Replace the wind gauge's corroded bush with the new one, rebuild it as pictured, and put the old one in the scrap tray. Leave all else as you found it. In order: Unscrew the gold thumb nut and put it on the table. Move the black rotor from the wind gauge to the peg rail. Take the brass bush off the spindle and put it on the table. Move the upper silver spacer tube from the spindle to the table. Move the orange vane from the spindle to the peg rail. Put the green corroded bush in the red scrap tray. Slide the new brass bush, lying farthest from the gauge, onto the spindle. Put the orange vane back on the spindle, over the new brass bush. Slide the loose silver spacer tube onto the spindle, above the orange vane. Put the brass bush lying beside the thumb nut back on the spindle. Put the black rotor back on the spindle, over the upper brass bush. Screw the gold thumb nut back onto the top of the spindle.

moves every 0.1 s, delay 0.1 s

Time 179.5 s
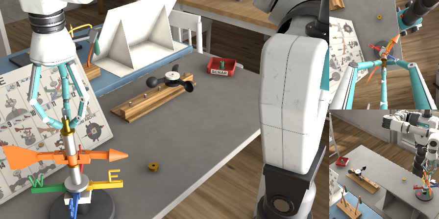C534 R448611404500600500510500401015t500485699i512507699m487506699e504534477

Rt500494500i506504500m494504500
Ri505503500
Rm497502500
Rt500499501i502501501
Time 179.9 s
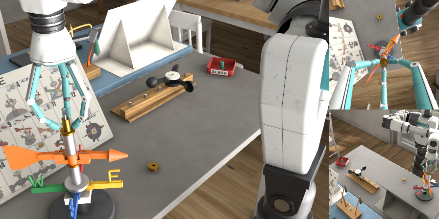C534 R448611404500600500510500401028t500479699i517510699m482510699e504534477

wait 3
R500487498
R501473499
R501458500
R503451504500499500500t500498500i502501500m498501501
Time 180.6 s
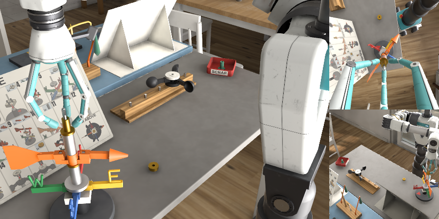C534 R448609404500600500510500400031t500478700i519511700m481511699e505533476

R508456518500498500500e515483512
R515467534500496500500t500498500m498501500e522487528
R523484554500494500500t500497500i502501500m497502500e531494547
R529497569500492500500t500498500m499501500
